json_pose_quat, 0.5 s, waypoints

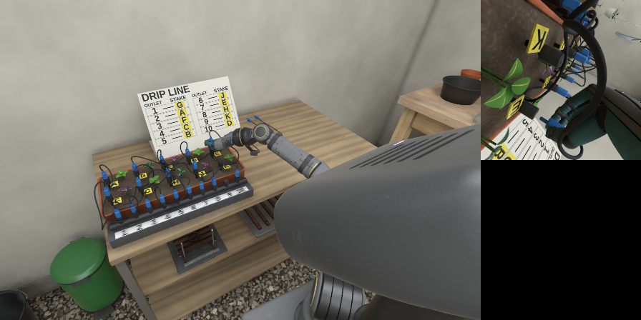R 691 78 990, 90 22 -37, -24 97 0, 7, tips 13 28 104, 17 48 106, 3 48 106. Base. Camera -78 302 1544, 71 -32 -63, -41 -91 0
{"arm": {"position": [0.691, 0.078, 0.990], "rotation": [0.556, -0.100, 0.822, 0.067], "gripper": 0.007, "thumb": [0.013, 0.028, 0.104], "index": [0.017, 0.048, 0.106], "middle": [0.003, 0.048, 0.106]}, "base": [0.000, 0.000, 0.000]}

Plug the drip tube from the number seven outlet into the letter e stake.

{"arm": {"position": [0.690, 0.078, 0.985], "rotation": [0.558, -0.098, 0.821, 0.069], "gripper": 0.000, "thumb": [0.015, 0.045, 0.098], "index": [0.017, 0.035, 0.101], "middle": [0.004, 0.042, 0.103]}}
